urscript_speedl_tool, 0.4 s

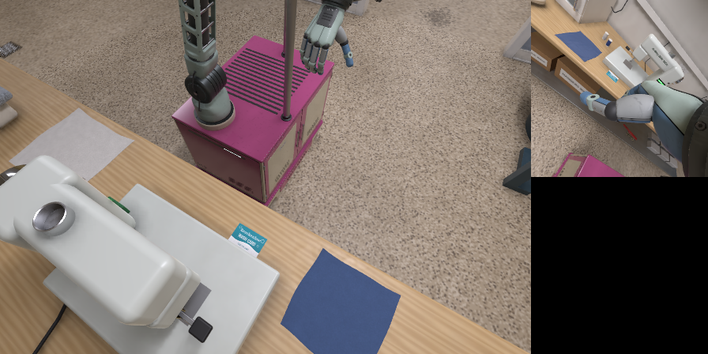R 119 415 540, 0 100 0, -53 0 -85, 19, tips 71 25 86, 18 57 105, 3 57 106, -10 58 102, -23 59 92. Camera 667, -3 87 50, 100 3 0

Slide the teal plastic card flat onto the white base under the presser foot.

speedl(in_tool([0.000, 0.000, 0.000, 0.00, 0.00, 0.00]), a=5)
rq_move(213)
set_thumb([0.023, 0.012, -0.027])
set_index([0.000, 0.000, 0.000])
set_middle([0.000, 0.000, 0.000])
set_ring([0.000, 0.000, 0.000])
set_little([0.000, 0.000, 0.000])
